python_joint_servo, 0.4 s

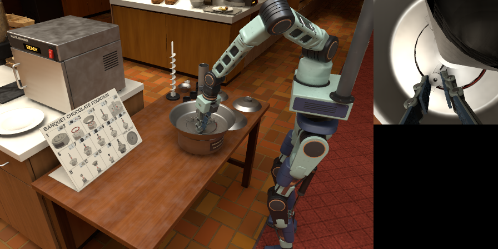R joints -61 59 -40 114 67 23 6, 464 165 140, 19 -12 -97, -53 -85 0, 23. Torso joints 449. Base. Camera 151 1313 923, 27 -80 -54, -95 -33 1
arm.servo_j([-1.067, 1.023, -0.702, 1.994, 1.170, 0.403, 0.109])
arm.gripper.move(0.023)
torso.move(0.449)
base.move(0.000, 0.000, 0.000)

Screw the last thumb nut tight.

arm.servo_j([-1.097, 1.050, -0.740, 1.976, 1.156, 0.444, 0.213])
arm.gripper.move(0.017)
